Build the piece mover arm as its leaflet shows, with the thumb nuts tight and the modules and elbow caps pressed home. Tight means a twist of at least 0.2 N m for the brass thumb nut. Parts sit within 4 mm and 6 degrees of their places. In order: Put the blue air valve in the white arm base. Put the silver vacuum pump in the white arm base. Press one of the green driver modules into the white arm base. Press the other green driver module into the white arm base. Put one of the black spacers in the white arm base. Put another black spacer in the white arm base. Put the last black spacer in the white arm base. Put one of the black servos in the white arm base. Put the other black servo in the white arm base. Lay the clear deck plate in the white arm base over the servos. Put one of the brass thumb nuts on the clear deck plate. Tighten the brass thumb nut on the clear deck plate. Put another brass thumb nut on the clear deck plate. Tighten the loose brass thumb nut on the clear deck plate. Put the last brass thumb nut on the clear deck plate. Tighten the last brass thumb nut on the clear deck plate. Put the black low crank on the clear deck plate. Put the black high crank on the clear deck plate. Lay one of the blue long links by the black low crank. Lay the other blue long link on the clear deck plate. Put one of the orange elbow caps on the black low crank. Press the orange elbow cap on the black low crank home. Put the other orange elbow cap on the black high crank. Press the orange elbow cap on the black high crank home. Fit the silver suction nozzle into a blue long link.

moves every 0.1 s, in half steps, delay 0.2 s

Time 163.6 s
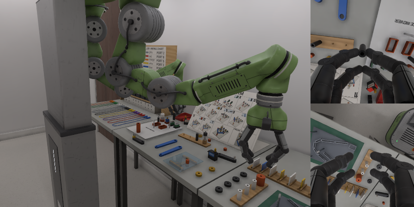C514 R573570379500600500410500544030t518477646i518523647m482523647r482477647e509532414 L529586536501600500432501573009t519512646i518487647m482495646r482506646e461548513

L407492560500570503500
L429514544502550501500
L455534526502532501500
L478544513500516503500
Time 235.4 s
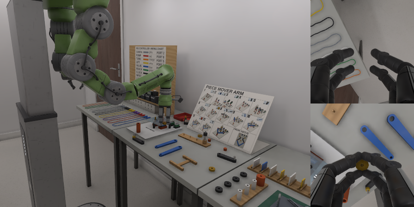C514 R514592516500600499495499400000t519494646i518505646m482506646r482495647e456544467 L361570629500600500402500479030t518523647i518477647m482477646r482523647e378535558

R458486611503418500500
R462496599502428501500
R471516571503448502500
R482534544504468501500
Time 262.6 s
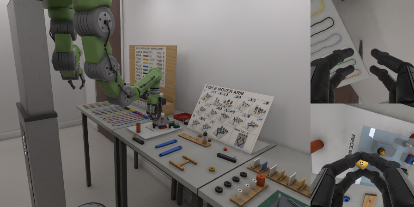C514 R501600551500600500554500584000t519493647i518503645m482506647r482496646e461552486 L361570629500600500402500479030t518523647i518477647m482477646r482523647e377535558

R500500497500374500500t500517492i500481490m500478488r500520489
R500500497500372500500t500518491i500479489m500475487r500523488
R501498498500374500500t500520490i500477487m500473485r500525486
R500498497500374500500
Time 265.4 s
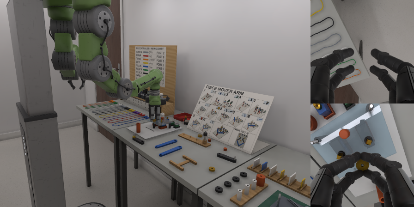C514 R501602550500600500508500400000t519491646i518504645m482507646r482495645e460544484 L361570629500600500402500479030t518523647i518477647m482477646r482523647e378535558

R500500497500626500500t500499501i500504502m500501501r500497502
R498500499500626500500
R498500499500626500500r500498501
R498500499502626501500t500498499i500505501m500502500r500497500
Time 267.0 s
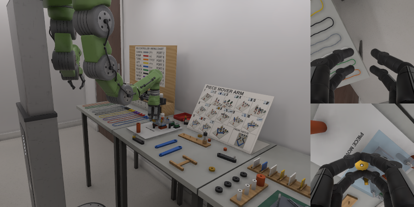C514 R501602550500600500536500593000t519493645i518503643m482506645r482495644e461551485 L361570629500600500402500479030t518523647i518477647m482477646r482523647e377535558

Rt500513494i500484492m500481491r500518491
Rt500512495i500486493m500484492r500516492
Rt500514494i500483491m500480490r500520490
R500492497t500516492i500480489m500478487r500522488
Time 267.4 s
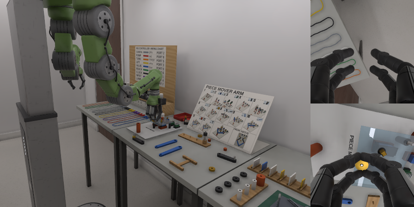C514 R501602550501600500565500576000t518493645i518503644m482506645r482495645e461552485 L361570629500600500402500479030t518523647i518477647m482477646r482523647e377535558

R500486497502492501500m500478488
R500486500500450500500
R500494497500404500500t500510496i500486494m500485493r500515493
R500498497500378500500t500512494i500484492m500482491r500517491
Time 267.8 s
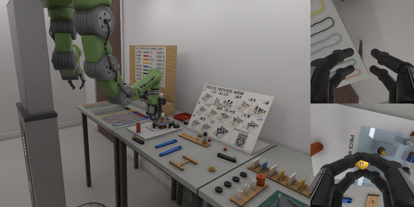C514 R501601551500600501564499577000t519493646i518503644m482506645r482495645e461551485 L361570629500600500402500479030t518523647i518477647m482477646r482523647e377535558

R500500497500374500500t500514493i500482490m500480489r500519489
R500500497500374500500t500516491i500479488m500478487r500522487
R500500497500374500500t500516492r500522488
R500498497498374499500
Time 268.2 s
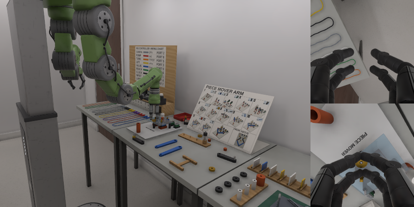C514 R501600551500600501493499600000t519493646i518503645m482506646r482495645e461550485 L361570629500600500402500479030t518523647i518477647m482477646r482523647e377535558

R500498497498374499500t500512493i500484491m500482490r500518490
R500498497500374500500t500505497i500493497m500492496r500508496
R500500497500374500500t500500499i500500499m500499499r500501499
R500500497500374500500i500501500
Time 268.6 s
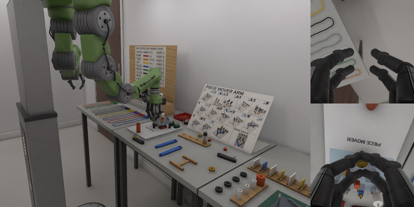C514 R501600551500600500417500556000t519493646i518503645m482506645r482495645e461549485 L361570629500600500402500479030t518523647i518477647m482477646r482523647e377535558

R500498497500374500500t500501499r500501499
R500498497500374500500i500499500
R500500497501374498500
R501498498501374498500t500507497i500490495m500489495r500510495
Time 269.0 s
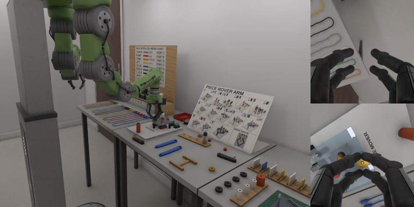C514 R501600551500600500404500471000t519492646i518505645m482507646r482494645e461547485 L361570629500600500402500479030t518523647i518477647m482477646r482523647e377535558

R500498497500374500500t500514494i500482490m500481490r500519490
R500498497500374500500t500513494i500483491m500483491r500517491
R500500497500374500500t500505498i500494498m500493497r500507497
R500500497500374500500t500499500i500500501m500500499r500501500
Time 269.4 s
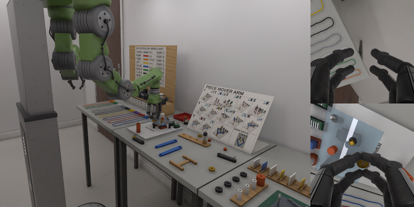C514 R501600551500600500463500407000t519493645i518504644m482506645r482495645e461545485 L361570629500600500402500479030t518523647i518477647m482477646r482523647e377535558

R500498497500374500500r500500499
R500498497500374500500i500500499r500500499
R500500497500380500500i500499499
R498506499500424500500t500507497i500491495m500490496r500509496
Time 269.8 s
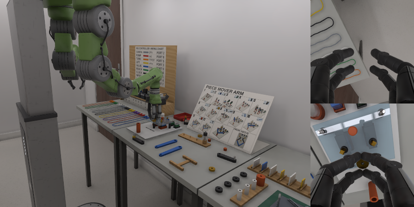C514 R501600550500600500549500413000t519491646i518505646m482507645r482494645e461542485 L361570629500600500402500479030t518523647i518477647m482477646r482523647e377535558

R498512499502478501500t500513493i500482490m500482490r500518490
R500510497502544501500t500512494i500484491m500484491r500517491
R500506497500596500500t500504498i500494498m500494498r500506498e500504500 Le500502500
R501504498500622500500t500499500i500501501m500501501r500499501
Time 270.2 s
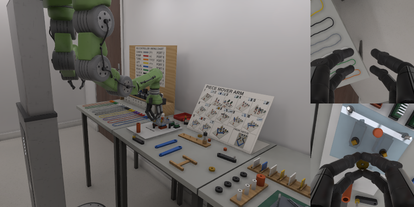C514 R501601551500600500588500452000t519493645i518504644m482506644r482494644e461541485 L361570629500600500402500479030t518523647i518477647m482477646r482523647e377535558

R501500498500626500500t500499500i500502501m500501501
R500500497501628498500t500499500i500501500
R500500497501628498500
R500500497500628500500t500506497i500492496m500491496r500508496
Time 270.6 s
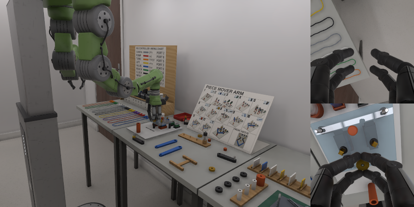C514 R501602550500600500531500405000t519491645i518505645m482508645r482494645e461542485 L361570629500600500402500479030t518523647i518477647m482477646r482523647e377535558

R501500498502626501500t500513494i500484491m500482490r500517491
R501498498500626500500t500514492i500482489m500480488r500519488
R498498499500626500500t500507496i500491495m500489494r500509495
R498498499500624500500t500512494i500484491m500482490r500516491
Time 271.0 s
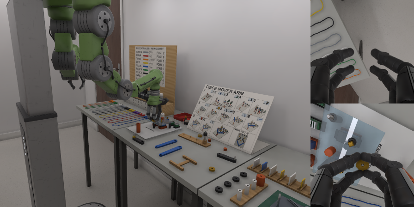C514 R501602550500600500444500417000t519492645i518504644m482507645r482495644e461545485 L361570629500600500402500479030t518523647i518477647m482477646r482523647e377535558

R498500499502626501500t500514494i500482491m500480490r500518491
R498500499502626501500
R498498499500626500500m500479490r500519491
R499500502500626500500t500515493i500481490r500520490
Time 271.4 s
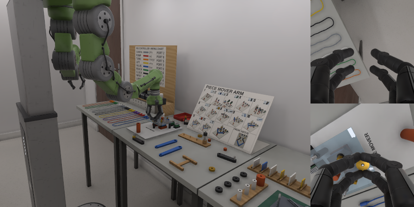C514 R501602550500600500400500492000t519493644i518503643m482506644r482496643e461547485 L361570629500600500402500479030t518523647i518477647m482477646r482523647e377535558

R499500502500628500500
R500500500502626501500m500479489
R500500500502626501500r500521489
R500500500500626500500
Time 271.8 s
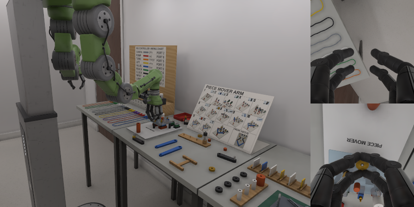C514 R501602550501600500431500573000t519492645i518502644m482505645r482495644e461549485 L360570628500600500402500479030t518523647i518477647m482477646r482523647e377535558

R500500500500626500500t500516493i500481490m500478489r500522489
R500500500502626501500
R501500498502618501500t500516492
R501502498500576500500i500481489m500478488
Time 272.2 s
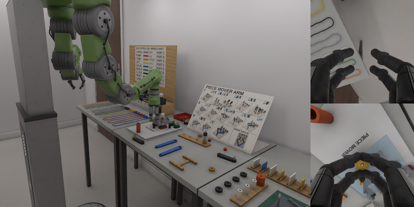C514 R501602550500600500514500599000t519492646i518502644m482505645r482495645e461550485 L361570629500600500402500479030t518523647i518477647m482477646r482523647e377535558

R501502498500530500500r500522488
hold
hold
R501494498
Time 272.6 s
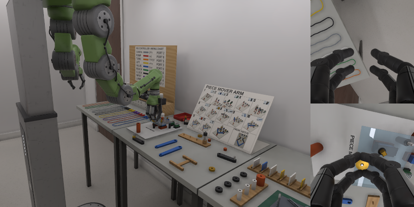C514 R501602550500600500565500576000t519492646i518502644m482505646r482495645e461551485 L360570629500600500402500479030t518523647i518477647m482477646r482523647e377535558

R501486498501492498500
R500488500501450498500
R498496499500404500500t500516492
R500498497500378500500
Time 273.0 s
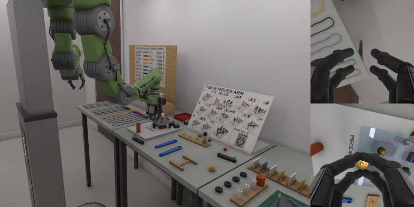C514 R501601551500600500564500577000t519492646i518503645m482505646r482495645e461551485 L361570629500600500402500479030t518523647i518477647m482477646r482523647e377535558

R498498496500374500500
R498500496500374500500
R500498497500374500500
R501498498498374499500
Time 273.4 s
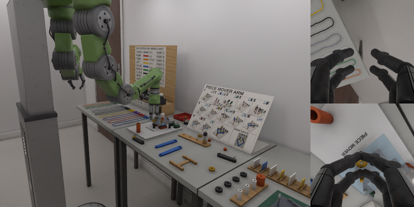C514 R501600551500600501493500600000t519493646i518503645m482505646r482495645e461550485 L361570629500600500402500479030t518523647i518477647m482477646r482523647e377535558

R501498498498374499500t500510495i500489494m500487493r500513493
R500500497500374500500t500502499i500499500m500497499r500503499
R498500496500372500500t500501499i500501500m500499499r500501499
R500500497500372500500
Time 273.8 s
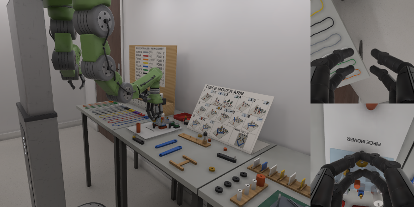C514 R501600551500600500418500557000t519493646i518503645m482505646r482495645e461548485 L361570629500600500402500479030t518523647i518477647m482477646r482523647e377535558

R501498498500374500500t500501499
R500498497500374500500
R500498497501374498500i500498499
R500498497500374500500t500504498i500494497m500494497r500506497
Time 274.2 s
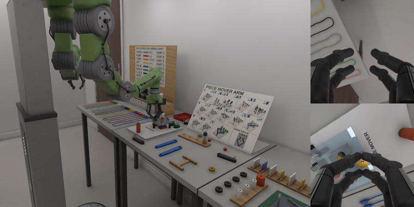C514 R501600551500600500404500470000t519492646i518505645m482507646r482494645e461546485 L361570629500600500402500479030t518523647i518477647m482477646r482523647e377535558

R500500497500374500500t500511495i500486493m500485492r500515493
R500498497500374500500t500505498i500494498m500493497r500507497
R500500497500374500500t500501500i500499500m500498499r500501500
R498498499500374500500
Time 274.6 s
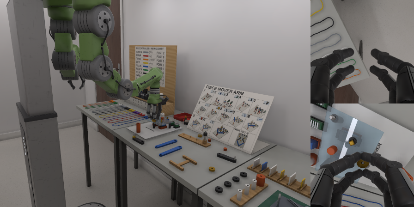C514 R501600551500600500464500407000t519492645i518504645m482506645r482495645e461544485 L361570629500600500402500479030t518523647i518477647m482477646r482523647e377535558

R498498499502374501500m500498499
R500498497500374500500i500499499m500498499
R501502496501382498500r500502499
R500506497500424500500i500498499
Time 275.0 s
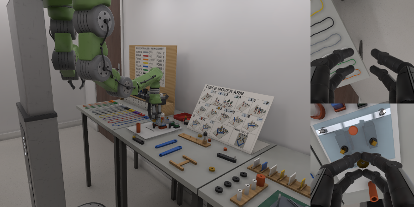C514 R501600551500600500550500413000t519492646i518505645m482507646r482494645e461542485 L361570629500600500402500479030t518523647i518477647m482477646r482523647e377535558

R500512497500478500500
R500510497500544500500
R500504497502596501500
R501500498502622501500t500502499m500497499
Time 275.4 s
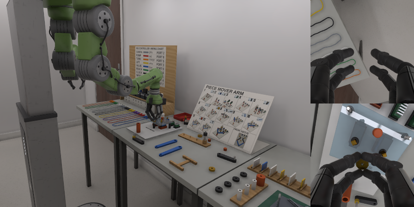C514 R501601551500600500588500452000t519492646i518505645m482507645r482494645e461541485 L361570629500600500402500479030t518523647i518477647m482477646r482523647e377535558

R501500498500626500500
R501500498500626500500r500502499
R498498499501626498500
R498498499500628500500
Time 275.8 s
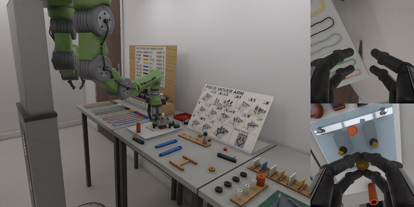C514 R501602550500600500530500405000t519492646i518505645m482508646r482494645e461543485 L361570629500600500402500479030t518523647i518477647m482477646r482523647e377535558

R501500498500626500500
R500500497500626500500i500497500m500496499
R498498499500626500500r500502500
R498500499500626500500
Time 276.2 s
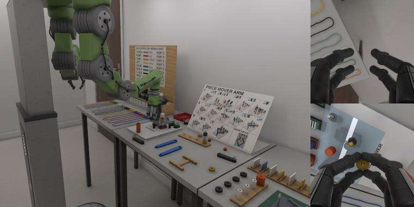C514 R501602550500600500444500417000t519492646i518505645m482508646r482494645e461545485 L361570629500600500402500479030t518523647i518477647m482477646r482523647e377535558

R498500499500626500500t500503499r500503499
R498500499500626500500i500498499r500503499
R500500500502626501500
R500500500502626501500
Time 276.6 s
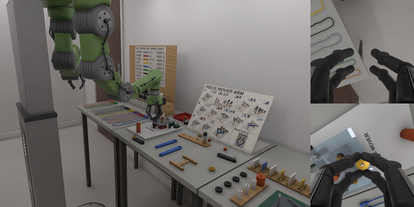C514 R501602550501600500400501492000t519491646i518504646m482508646r482494645e461547485 L361570628500600500402500479030t518523647i518477647m482477646r482523647e377535558

R501500498500628500500t500509496i500490495m500488494r500511495
R501498498500628500500t500515493i500482490m500479489r500520490
R500498500500626500500t500517492i500479488m500476488r500523488
R500500500502626501500m500477488
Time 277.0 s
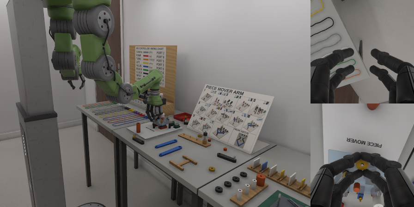C514 R501602550500600500432500573000t519492646i518504645m482507646r482494645e461549485 L361570629500600500402500479030t518523647i518477647m482477646r482523647e377535558

R501500498503626500500
R500500497500626500500
R500498497500618500500
R500498500500576500500
